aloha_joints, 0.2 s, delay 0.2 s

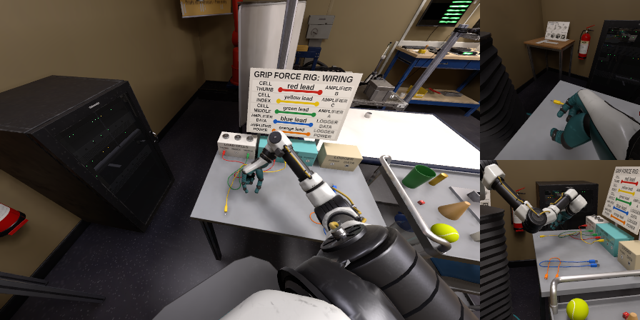R joints 16 41 98 93 -104 -25, 363 -282 91, -49 30 -82, 51 86 0, 13, tips 15 27 125, 15 67 125, 6 43 74, -10 40 66, -21 39 60. Torso joints 396. Base. Camera 62 -55 650, 61 -35 -71, -50 -87 0
[0.274, 0.708, 1.710, 1.626, -1.822, -0.440, 0.13, 0.015, 0.027, 0.125, 0.015, 0.067, 0.125, 0.006, 0.043, 0.074, -0.010, 0.040, 0.066, -0.021, 0.039, 0.060, 0.396, 0.000, 0.000, 0.000]

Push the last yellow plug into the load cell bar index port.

[0.269, 0.724, 1.698, 1.643, -1.816, -0.458, 0.13, 0.014, 0.028, 0.124, 0.015, 0.067, 0.125, 0.006, 0.043, 0.074, -0.010, 0.040, 0.066, -0.021, 0.039, 0.060, 0.396, 0.052, 0.074, -0.001]
